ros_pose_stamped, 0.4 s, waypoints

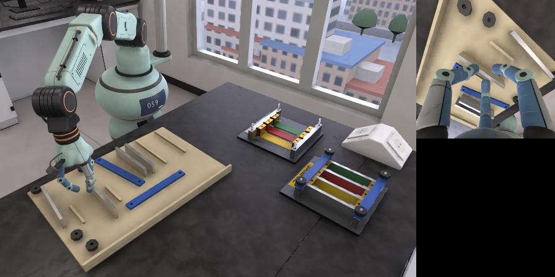R 449 -539 116, 11 0 -99, -99 -4 -11, 27, tips 0 -22 146, 18 11 146, -19 11 146. Base. Camera 1130 -799 733, -54 61 -58, 75 66 0
pose: {position: {x: 0.4486, y: -0.5391, z: 0.1162}, orientation: {x: -0.721, y: 0.691, z: -0.040, w: 0.037}}
gripper: {position: 0.0272}
thumb: {thumb_x: 0.0000, thumb_y: -0.0219, thumb_z: 0.1463}
index: {index_x: 0.0184, index_y: 0.0107, index_z: 0.1463}
middle: {middle_x: -0.0186, middle_y: 0.0109, middle_z: 0.1464}
base: {forward: 0.0000, left: 0.0000, turn_left: 0.000}

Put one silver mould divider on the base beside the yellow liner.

pose: {position: {x: 0.4486, y: -0.5388, z: 0.1163}, orientation: {x: -0.721, y: 0.691, z: -0.040, w: 0.036}}
index: {index_x: 0.0191, index_y: 0.0109, index_z: 0.1464}
middle: {middle_x: -0.0194, middle_y: 0.0109, middle_z: 0.1467}
base: {forward: 0.0006, left: -0.0217, turn_left: 0.000}
